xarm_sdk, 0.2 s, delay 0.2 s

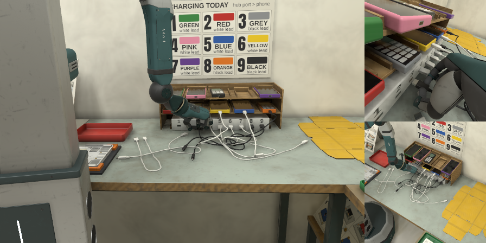R 282 -474 831, 44 -13 -89, -12 -99 8, 3, tips 19 34 107, 18 59 108, 7 45 63. Base. Camera -742 -263 1178, 95 -14 -29, -15 -99 -3
arm.set_servo_cartesian([282.5, -473.6, 830.5, 174.8, -26.5, -4.5])
arm.set_gripper_position(27)
arm.move_thumb(19.5, 33.8, 106.9)
arm.move_index(18.1, 59.2, 108.3)
arm.move_middle(6.5, 44.5, 62.7)
base.move(0.0, 0.0, 0.0)

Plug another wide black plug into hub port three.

arm.set_servo_cartesian([291.3, -475.5, 830.9, 174.5, -26.4, -3.6])
arm.set_gripper_position(0)
arm.move_thumb(20.5, 54.5, 94.3)
arm.move_index(22.2, 40.3, 96.4)
arm.move_middle(6.5, 44.5, 62.6)
base.move(-0.1, 0.0, 0.0)
